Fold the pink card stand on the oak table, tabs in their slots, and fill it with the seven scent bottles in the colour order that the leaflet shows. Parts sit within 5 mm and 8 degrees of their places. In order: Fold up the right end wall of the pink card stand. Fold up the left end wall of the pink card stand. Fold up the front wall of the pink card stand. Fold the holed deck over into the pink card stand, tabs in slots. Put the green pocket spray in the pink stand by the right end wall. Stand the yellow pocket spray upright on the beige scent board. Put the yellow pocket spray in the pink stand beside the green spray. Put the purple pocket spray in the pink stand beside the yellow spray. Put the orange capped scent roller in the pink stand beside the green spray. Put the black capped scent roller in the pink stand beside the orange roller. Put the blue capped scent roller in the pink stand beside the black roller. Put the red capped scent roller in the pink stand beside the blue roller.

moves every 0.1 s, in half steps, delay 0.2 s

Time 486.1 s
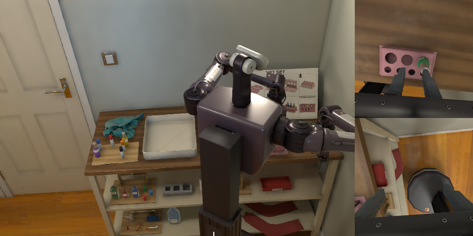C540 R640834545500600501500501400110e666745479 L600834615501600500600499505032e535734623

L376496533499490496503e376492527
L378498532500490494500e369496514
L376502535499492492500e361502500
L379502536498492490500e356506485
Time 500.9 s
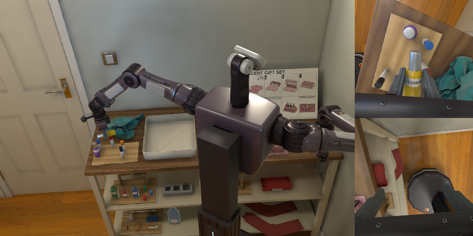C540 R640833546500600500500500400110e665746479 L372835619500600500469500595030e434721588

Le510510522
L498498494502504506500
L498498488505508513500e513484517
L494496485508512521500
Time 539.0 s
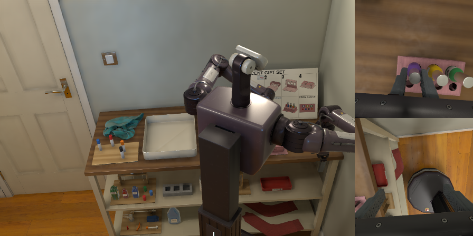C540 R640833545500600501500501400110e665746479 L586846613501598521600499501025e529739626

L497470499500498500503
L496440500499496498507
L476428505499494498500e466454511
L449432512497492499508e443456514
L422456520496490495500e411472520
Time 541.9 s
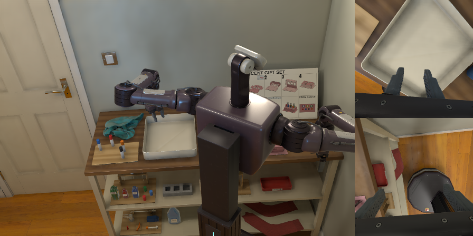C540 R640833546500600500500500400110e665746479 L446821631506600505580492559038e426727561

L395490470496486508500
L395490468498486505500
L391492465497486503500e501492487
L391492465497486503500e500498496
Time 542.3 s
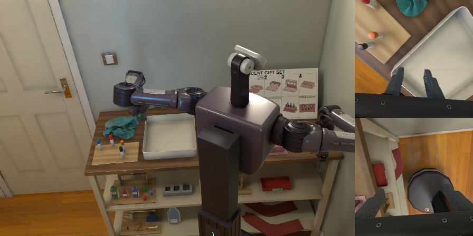C540 R640833546500600501500501400110e665746479 L422819625501600503574498568038e427723555

L399494469498488501500
L418518473497490499500
L440544482498490501500
L469566492
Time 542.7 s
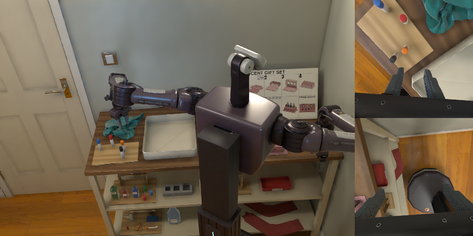C540 R640833546500600501500501400110e665746480 L399818618500600501566499575038e427722554

L492576496500498500500
L501570497500498500500
L502554495e497530510
L502528495
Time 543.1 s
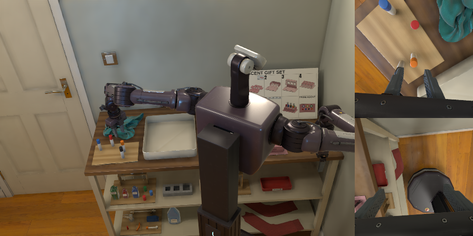C540 R640833546500600500500500400110e665746480 L393833617501600500563500577038e426727559

L500506496
hold
hold
hold
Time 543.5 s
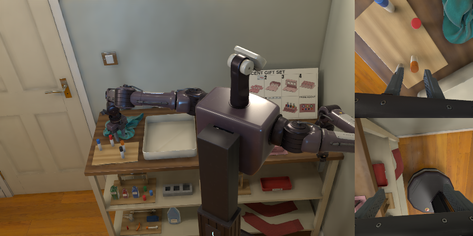C540 R640833546500600501500501400110e665746479 L393839616500600500563500578038e425731561

hold
L503500497
hold
L503498497
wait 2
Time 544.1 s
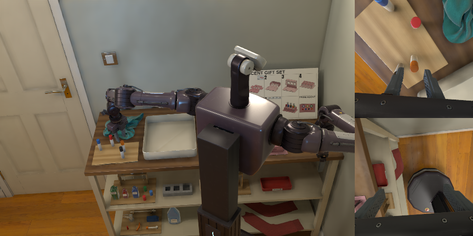C540 R640833546500600500500500400110e665746479 L394839616500600500563500578038e425731561

hold
L501510497
L501524497500500500497
L502534499500500500507
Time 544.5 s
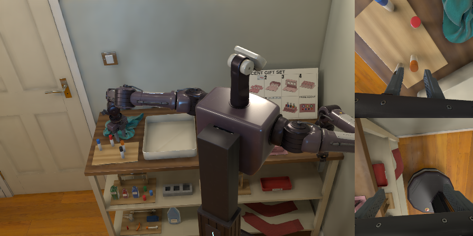C540 R640833546500600500500500400110e665746479 L394840616500600500563500578038e425731561

L500538500500500500490
L500534500
L499526498503500501496
hold
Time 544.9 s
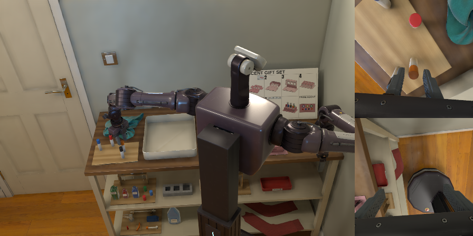C540 R640833546500600500500500400110e665746479 L394848617500600499563500578035e425734564

L500502496500500500500
hold
L499498498500500500481
hold
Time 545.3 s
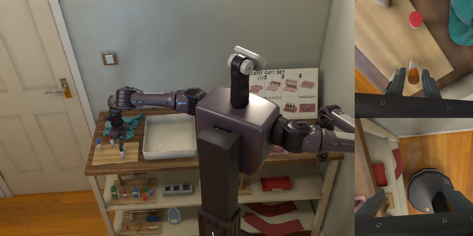C540 R640833546500600501500501400110e665746479 L394850616500600500563500578031e425736565

hold
L501498497
hold
hold
hold
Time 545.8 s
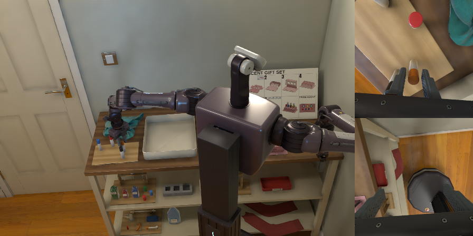C540 R640833546500600500500500400110e665746479 L394850617500600500563500578022e425736565

hold
L501470497500502500492
L506440498e499474475
L523420500500506500500e500466466
L545416507500510500500
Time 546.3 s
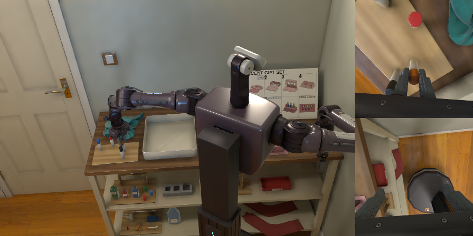C540 R640833546500600500500500400110e665746479 L394848617500600500564500577018e425734564

L573438518500512500500
L594466529499514498500
L603486537499514498500
L606494538501514497500e499510520
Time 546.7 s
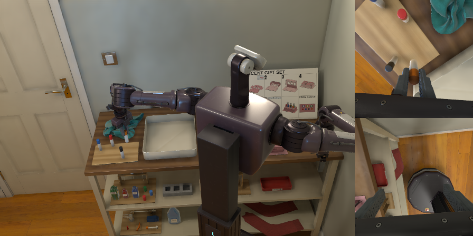C540 R640833545500600501500501400110e665746479 L403832619499600500568500573018e426727557

L606494533500514496500e499516522
L608492533500516494500e500514530
L609494530499516492500e500514536
L609496530501514491500e502514540
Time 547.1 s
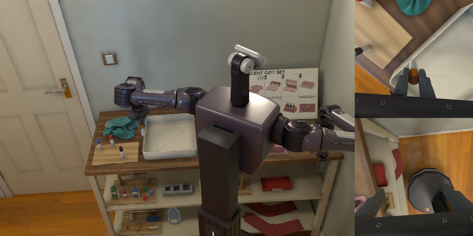C540 R640833546500600500500500400110e665746480 L426830627501600500576499565018e426728561

L611496523503514490500e504516539
L612494516502514489500e505516537
L612494510502514489500e506514538
L610496504502516489500e509516541
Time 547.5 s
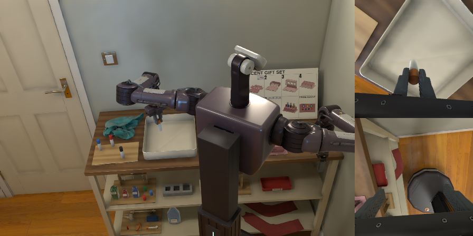C540 R640833546500600500500500400110e665746479 L451829634507600500583494556018e426731569

L611494500502516489500e509512541
L610498492503514490500e513514542
L610496485504512492500e513514542
L611496476502514493500
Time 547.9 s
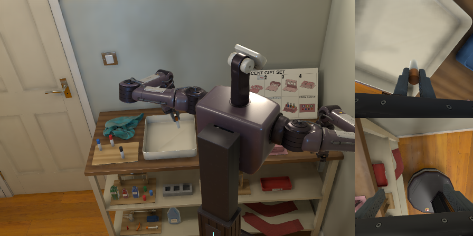C540 R640833546500600500500500400110e665746480 L476828636516599500588486546018e428734577

L610496470502514495500
L608500463503512497500
L604502458504512499500
L600502455503512501500
